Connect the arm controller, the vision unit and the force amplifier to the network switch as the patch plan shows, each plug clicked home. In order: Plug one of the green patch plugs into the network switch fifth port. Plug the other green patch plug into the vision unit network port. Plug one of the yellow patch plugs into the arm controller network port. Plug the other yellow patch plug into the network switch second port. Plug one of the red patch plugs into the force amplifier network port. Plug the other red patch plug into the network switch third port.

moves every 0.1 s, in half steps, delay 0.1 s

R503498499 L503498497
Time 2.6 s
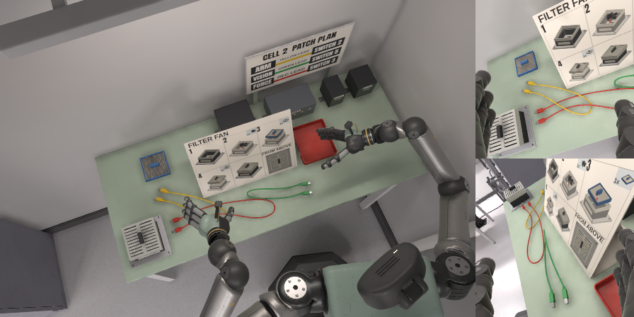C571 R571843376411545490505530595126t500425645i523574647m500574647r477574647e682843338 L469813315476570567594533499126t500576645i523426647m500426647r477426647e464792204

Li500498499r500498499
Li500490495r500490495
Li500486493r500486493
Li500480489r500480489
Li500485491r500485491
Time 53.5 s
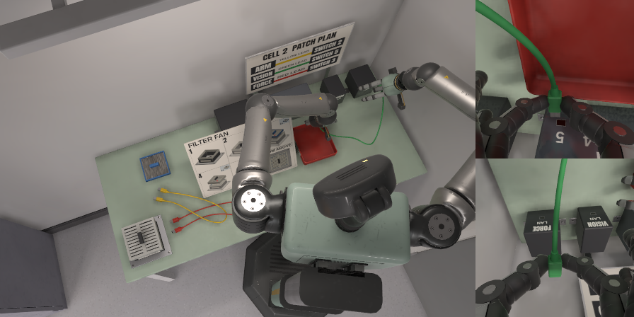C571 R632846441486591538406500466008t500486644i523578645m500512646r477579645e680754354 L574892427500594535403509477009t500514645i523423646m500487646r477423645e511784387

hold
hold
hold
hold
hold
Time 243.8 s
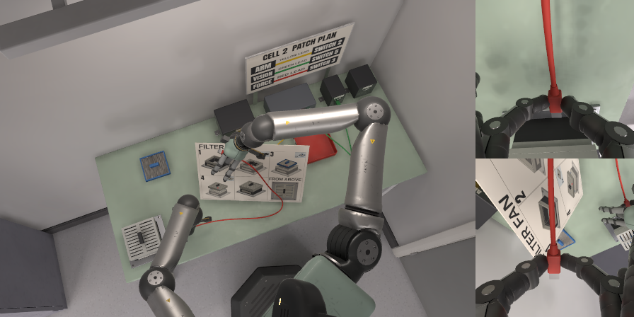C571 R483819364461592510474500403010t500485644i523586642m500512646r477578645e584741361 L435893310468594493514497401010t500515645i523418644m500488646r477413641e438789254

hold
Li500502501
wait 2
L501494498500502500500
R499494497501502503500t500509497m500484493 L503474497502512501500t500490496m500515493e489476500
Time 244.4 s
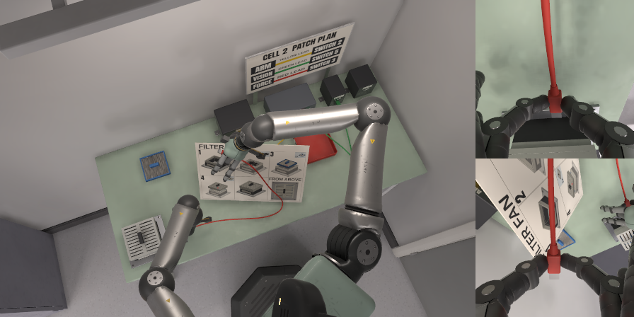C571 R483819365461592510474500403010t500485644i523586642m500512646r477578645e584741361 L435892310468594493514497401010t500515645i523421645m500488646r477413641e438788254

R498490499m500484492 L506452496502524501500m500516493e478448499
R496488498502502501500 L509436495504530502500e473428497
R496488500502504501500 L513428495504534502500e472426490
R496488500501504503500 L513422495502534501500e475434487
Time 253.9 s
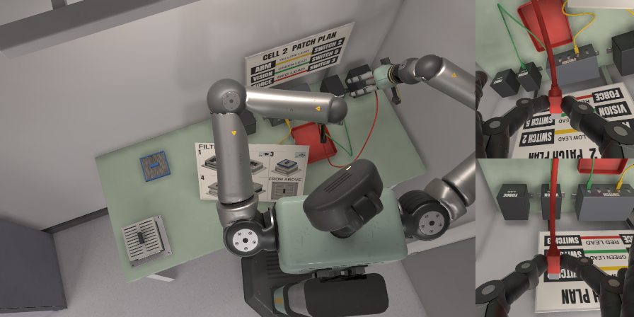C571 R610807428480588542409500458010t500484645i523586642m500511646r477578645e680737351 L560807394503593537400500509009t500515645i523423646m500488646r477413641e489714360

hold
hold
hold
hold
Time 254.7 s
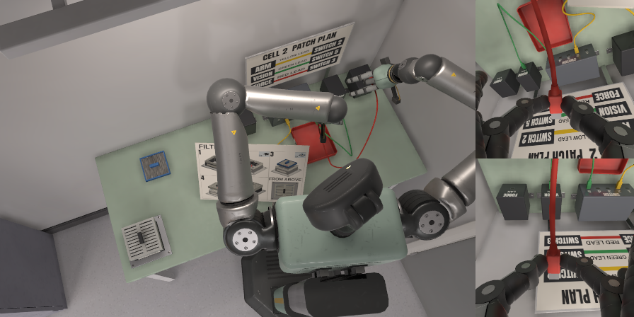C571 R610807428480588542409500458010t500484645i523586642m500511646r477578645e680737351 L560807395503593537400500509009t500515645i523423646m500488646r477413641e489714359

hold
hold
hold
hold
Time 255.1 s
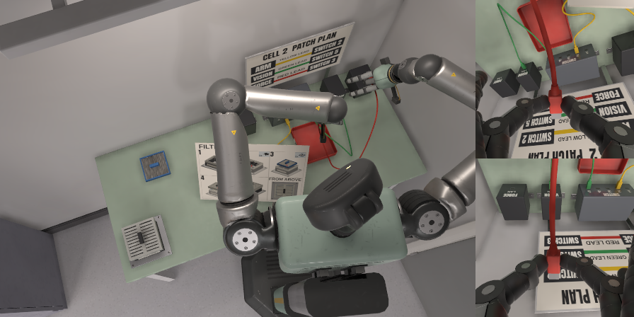C571 R610807428480588542409500458010t500484645i523586642m500511646r477578645e680737351 L560807395503593537400500509009t500515645i523423646m500488646r477413641e489714359

hold
hold
hold
hold
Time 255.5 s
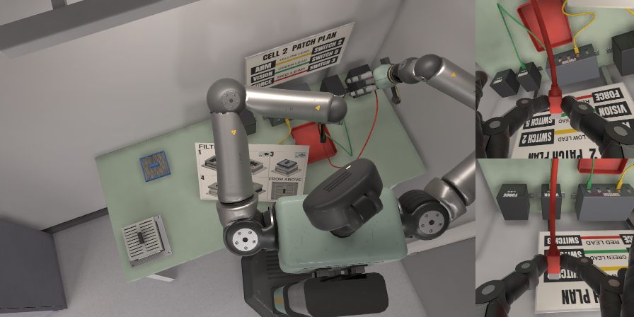C571 R610807428480588542409500458010t500484645i523586642m500511646r477578645e680737351 L560807395503593537400500509009t500515645i523423646m500488646r477413641e489714359

hold
hold
Rt500511496m500486494
hold
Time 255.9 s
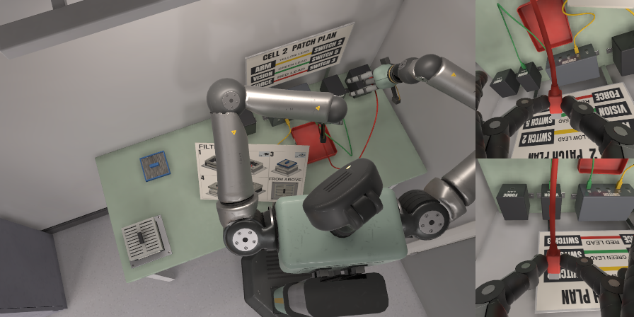C571 R610807428480588542409500458010t500484645i523586642m500511646r477578645e680737351 L560807395503593537400500509009t500515645i523423646m500488646r477413641e489714359

hold
hold
hold
hold
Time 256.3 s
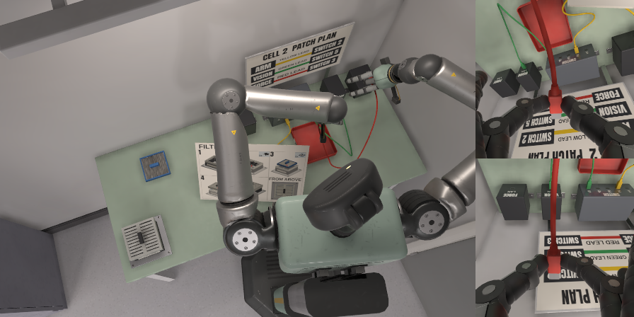C571 R610807428480588542409500458009t500485644i523586642m500512646r477578645e680737351 L560807395503593537400500509009t500515645i523423646m500488646r477413641e489714359

hold
hold
hold
hold
hold
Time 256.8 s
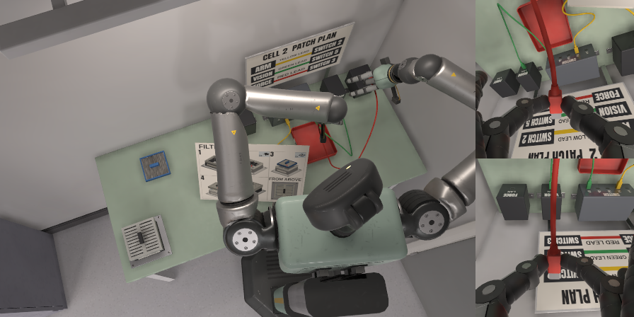C571 R610807428480588542409500458009t500485644i523586642m500512646r477578645e680737351 L560807395503593537400500509009t500515645i523423646m500488646r477413641e489714359

hold
hold
hold
hold
hold
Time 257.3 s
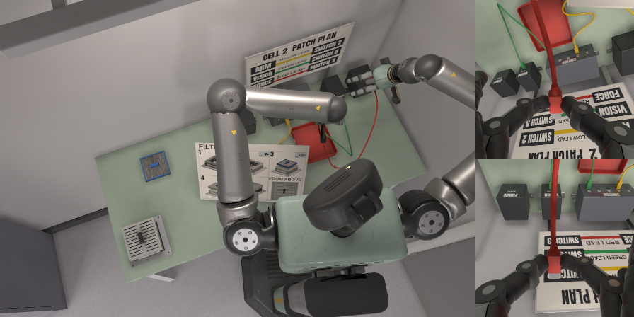C571 R610807428480588542409500458009t500485644i523586642m500512646r477578645e680737351 L560807395503593537400500509009t500515645i523423646m500488646r477413641e489714359

hold
hold
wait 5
R501518507498496499500 L501512513498494499500
R505542518496492498500 L506526531496488500500
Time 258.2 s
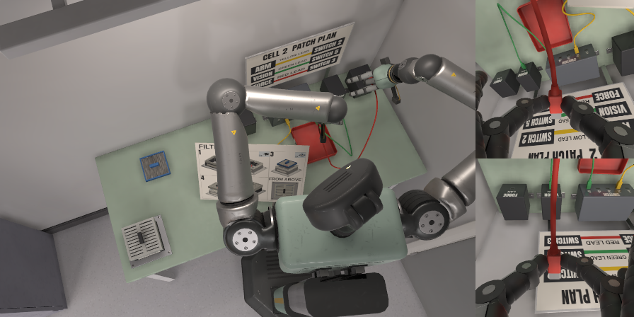C571 R610809429480589542410500457009t500485644i523586642m500512646r477578645e680738351 L560808396502593537400500507009t500515645i523423646m500488646r477413641e490715360

R509564528493490497500 L509542548496484500500
R513576534493488495500 L510554557495482498500
R517584536492488494500 L507564558493480497500t500488495i500499499m500517492
R519586532492490494500t500511495m500483492e473524536 L503570552495482498500t500486494m500520490
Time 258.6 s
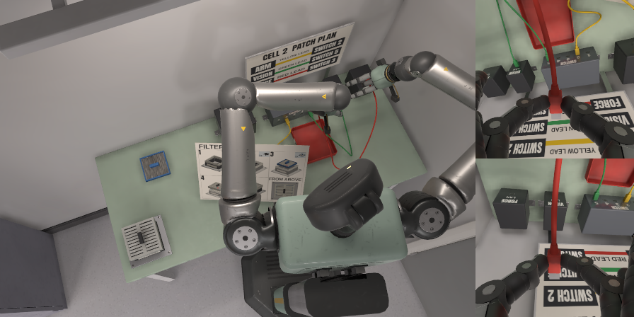C571 R614825436479592534414500449009t500485644i523586642m500512646r477578645e677744358 L563820408498595532400500493009t500515645i523423646m500488646r477413641e496725366

R520588529492494494500t500510496m500485493e468524538 L499576541495486498500t500483492m500524487
R524588524491498491500t500513495m500481491 L496580533493488495500t500481491m500527485
R528588521489502491500t500515493m500477488 L490586526494490493500t500479490m500530483e505560522
R530588520489506491500t500517492m500474486 L486590522494492493500t500477488m500533480e498560519
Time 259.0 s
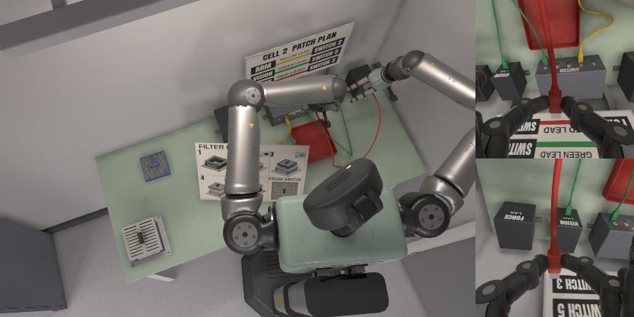C571 R619845443484595526415500447009t500485644i523586642m500512646r477578645e670750366 L562838416498596527401503484008t500514644i523422645m500488645r477413641e500737371

R533586519490510489500t500511495m500482491r500499501 L481594518495494491500e487568518
R535584515488512488500t500512495m500481491 L478596514495496491500e482572516
R535578515489512491500t500514494m500477489 L478596510495496491500e484570512
R533578515491510491500t500509496m500484493 L481596509495496491500e491568509
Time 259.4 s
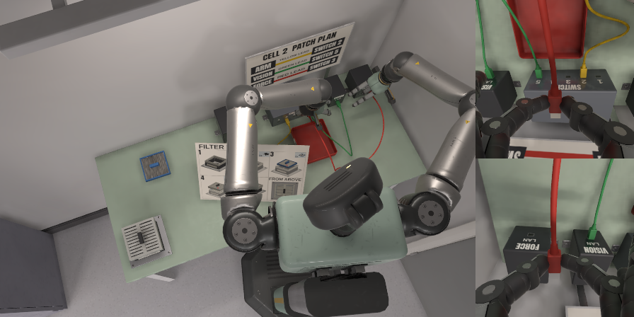C571 R627865447493598518411502454009t500486644i523586642m500512646r477577646e660758373 L558860420503597523402507480008t500514644i523422645m500488645r477413641e497752375

R531580514494508493500 L483596508497498492500e499566506
R529582513496506494500t500511496m500482492e459576519 L486596507e505572504
R525578513t500514494m500479490r500501499e459574514 L490590507501500498500e510568502
R517572512t500512495m500481491 L495580507e512572497
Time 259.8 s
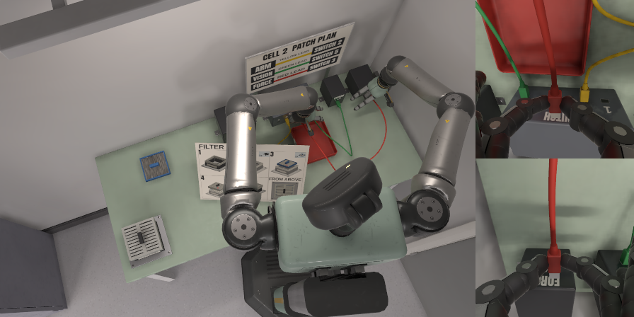C571 R634883450498599513409504458009t500485644i523586642m500512646r477577646e652772378 L556881422506598521403510479008t500514644i523422645m500488645r477413641e498767376

R510552511t500513494m500479490 L495560507e507564494
R507536505t500516493m500476487 L495542502t500480490i500501500m500530482
R502516501t500510496m500484493r500499501 L496520498t500483492i500501501m500527485
Lt500489495i500502501m500519491r500500499
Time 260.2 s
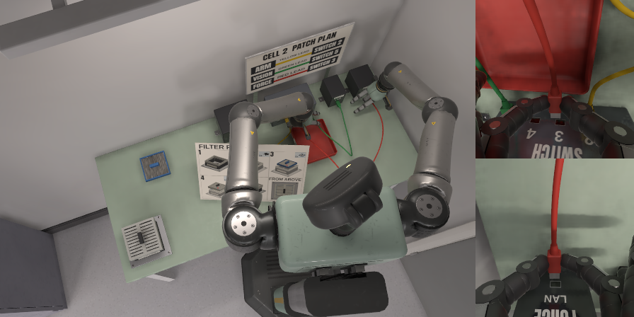C571 R636892453498599514409504458009t500485644i523586642m500512646r477578645e647779379 L555891423506598521403510479008t500514644i523423645m500488646r477413641e499776375

Lt500490496m500515493
Rr500500499 Li500501500r500499499
hold
L496498498
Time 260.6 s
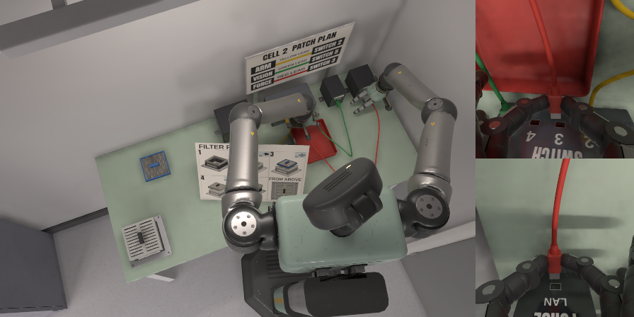C571 R636892453498599514409504458009t500485644i523586642m500512646r477576645e647779379 L555891423506598521403510479009t500515644i523424645m500488646r477417643e499776375

R497496497
L496498498
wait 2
R497496497
Li500499500r500495497
hold
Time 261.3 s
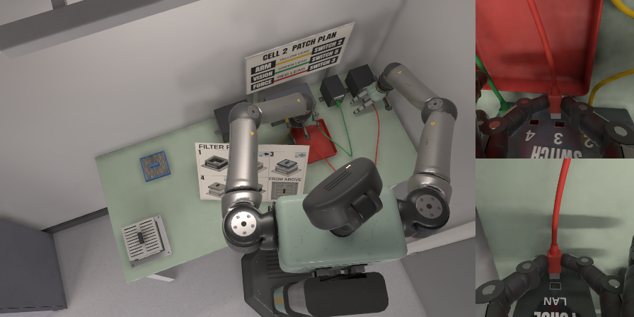C571 R636892453498599514409504458009t500485644i523586642m500512646r477577645e647779379 L555891423506598521403510479009t500515644i523423645m500488646r477417643e499776375

hold
hold
hold
L491504509497498497500t500488495m500518492
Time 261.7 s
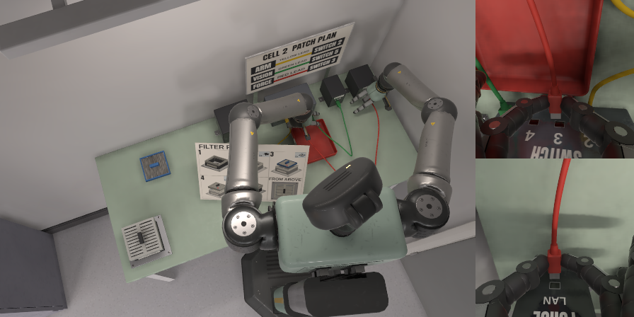C571 R636892453498599514409504458009t500485644i523586642m500512646r477577645e647779379 L555891423506598521403510479009t500515644i523422645m500488646r477413641e499776375

L485508520495496496500t500487495m500519492
L485506520m500519491
L491500516
L492498512
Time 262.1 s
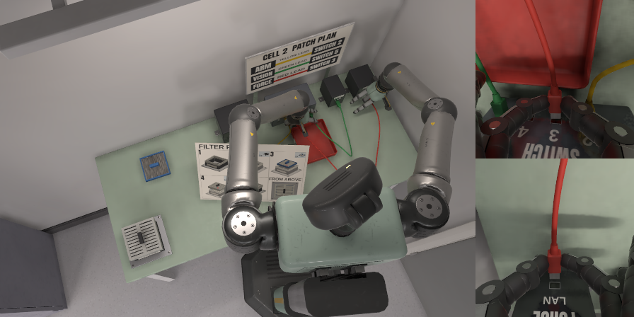C571 R636892453498599514409504458009t500485644i523586642m500512646r477577645e647779379 L553893427507598519403512477009t500514644i523422645m500488646r477413641e499778375

L492498512
L492498512502502501500
L491498516t500486494m500521490
L488498521504502502500t500483492m500526487
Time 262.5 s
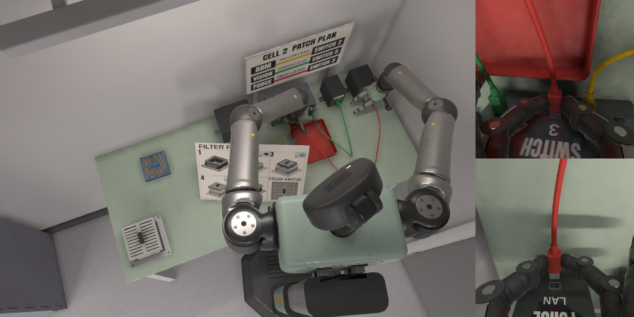C571 R636892452498599514409504458009t500485644i523586642m500512646r477577645e647779379 L552893429507598519403511478009t500514644i523422645m500488646r477413641e500778375

L488498523504504500500t500480491m500529484
L487498525504506500500t500478488m500533480
L486496527502506501500t500475487m500536477
L487496525t500473485m500539473
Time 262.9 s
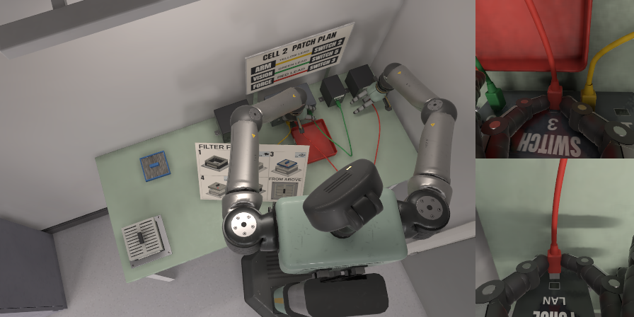C571 R636892452498599514409504458009t500485644i523586642m500512646r477577645e647779379 L551893431508598519402511485008t500513644i523422645m500488646r477412641e500779374

hold
hold
hold
hold
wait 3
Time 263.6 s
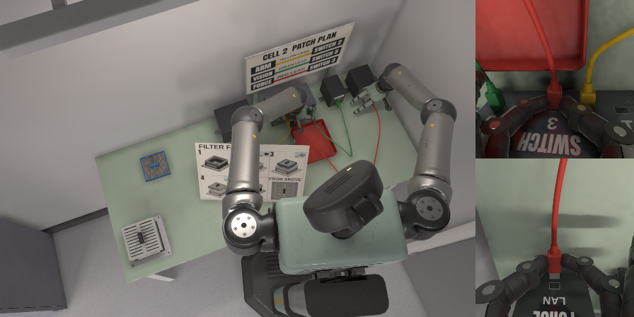C571 R636892452498599514409504458009t500485644i523586642m500512646r477577645e646780379 L551893431508598519402511485007t500513644i523421645m500488646r477412640e501779374

L495496511
L499498502m500539474r500499499
Rt500509497m500483492 L500498500t500481490i500494497m500531482r500496497
Lt500494498i500485491m500512495r500491493
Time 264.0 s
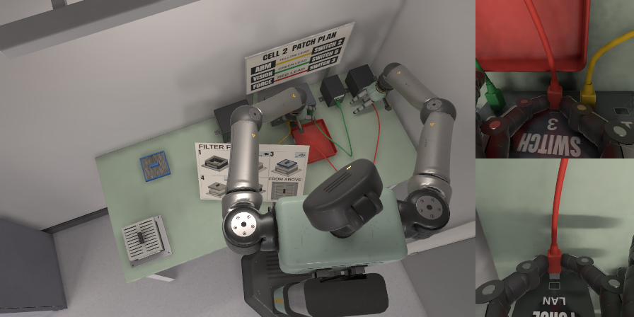C571 R636892453498599514409504458009t500485644i523586642m500512646r477577645e646779379 L551893431508598520402511484008t500513644i523421644m500488646r477412640e500778375

R500496496 Lt500504501i500482489m500497500r500484487
Lt500505501i500486491m500495501r500487490
Lt500506501i500490492m500495501r500490491
L499500497i500493494r500498498
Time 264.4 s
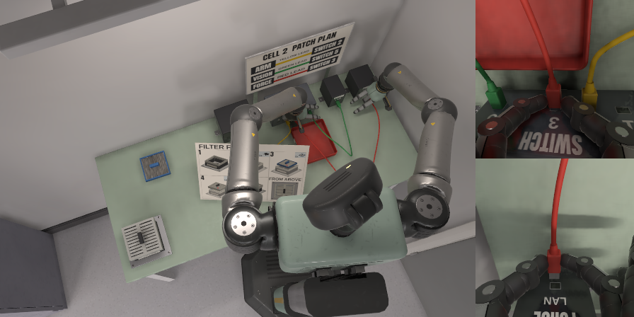C571 R636892453498599514409504458009t500485644i523586642m500512646r477577645e647779379 L551893432508598520402511483015t500516644i523403633m500483647r477399631e500778375

L503502488493496497500t500505501i500495496m500499500r500498498
L506504481485492495500
L504506482486494496500m500501500
Lt500504502
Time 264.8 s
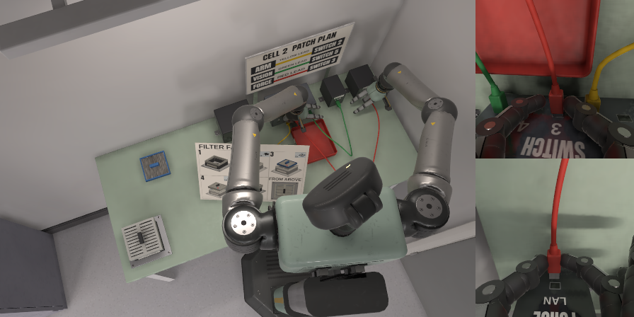C571 R636892453498599514409504458009t500485644i523586642m500512646r477577645e647779379 L553893430509599513403512479018t500518644i523397629m500483647r477398629e502780374

L497500492500498500500
Lt500501501m500502500
L495500496t500496500m500505500
Lt500495500m500505500
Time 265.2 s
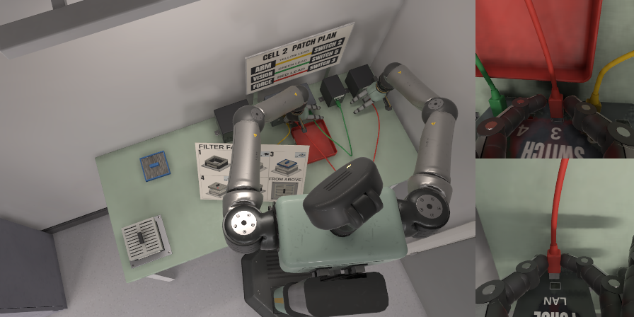C571 R636892453498599514409504458009t500485644i523586642m500512646r477577645e647779379 L553894429509599513403511478015t500517645i523397629m500485647r477397629e502780374

Lt500495500m500506500
Lt500496498m500509496r500501501
Lt500485493i500504503m500525487r500505504
Lt500475486i500506505m500538475r500506505
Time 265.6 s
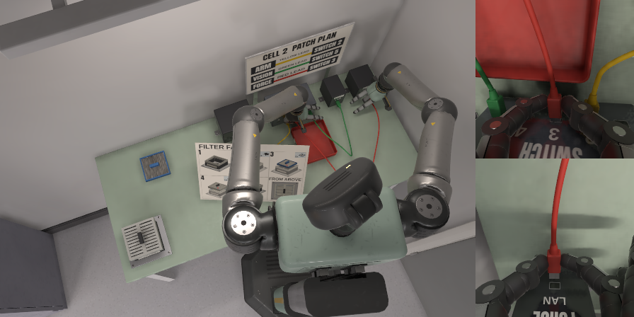C571 R636892453498599514409504458009t500485644i523586642m500512646r477577645e647779379 L552894429509599513403511478009t500515645i523398630m500488646r477399630e502780374

Lt500472484i500506505m500540472r500506505
Lt500472484i500506505m500540472r500506505
L499496502i500506505r500506505
L497496507i500507505r500507505
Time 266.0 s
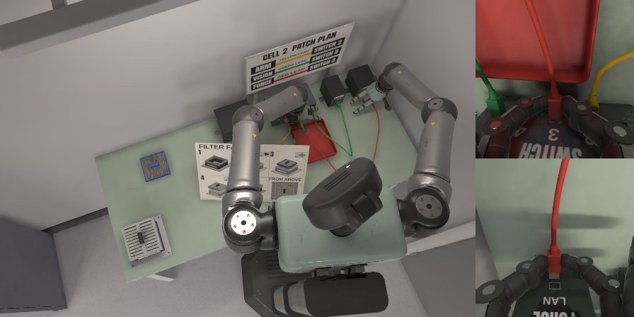C571 R636892452498599514409504458009t500485644i523586642m500512646r477577645e647779379 L552894429509599513403511478008t500514644i523406636m500488646r477406636e502780374

L494496515i500507504r500507504
L490496522
L487496529t500473485i500505503r500505503
L485496533i500507504r500507504
